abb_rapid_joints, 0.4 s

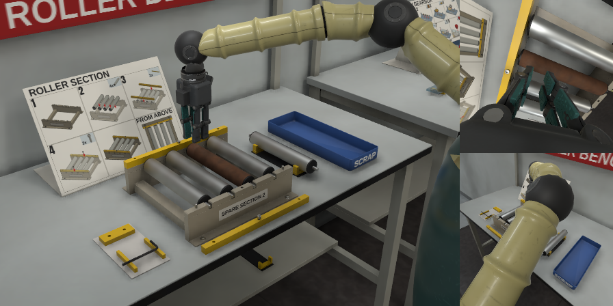R joints 123 -14 59 59 -41 -78 132, 762 332 150, -1 0 -100, -95 -30 1, 24. Torso joints 505. Camera -443 853 783, 78 -41 -47, -46 -89 -1
MoveAbsJ [122.7,-14.3,58.6,59.4,-41.2,-78.3,131.6], vmax, fine, tool0;
g_MoveTo 23.6;
Set_torso [505.3];

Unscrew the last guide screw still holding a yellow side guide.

MoveAbsJ [120.6,-20.5,51.0,46.6,-34.6,-80.5,162.1], vmax, fine, tool0;
Set_torso [504.4];
